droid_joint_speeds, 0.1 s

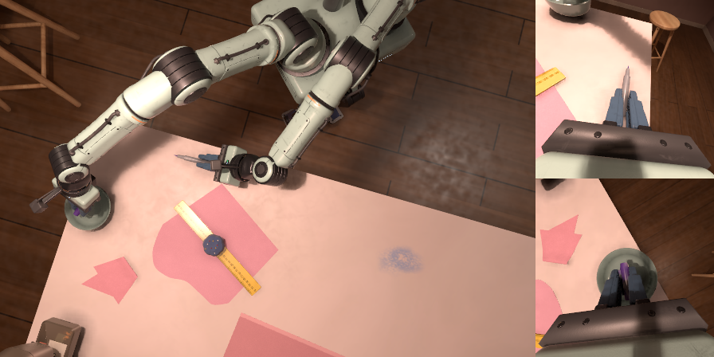R joints 82 30 -3 61 18 45 151, 82 -824 973, 20 -42 -89, -91 -43 0, 18. L joints -66 87 -7 43 55 57 84, 119 -505 920, -54 -60 -59, -74 67 0, 12. Torso joints 341. Camera 340 -429 2025, -9 5 -99, 48 88 0

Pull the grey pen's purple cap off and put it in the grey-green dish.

[0.02, 0.14, 0.06, 0.02, -0.02, -0.16, -0.02, 0.91, 0.00, 0.00, 0.00, -0.01, 0.00, 0.01, 0.00, 0.93, 0.000]
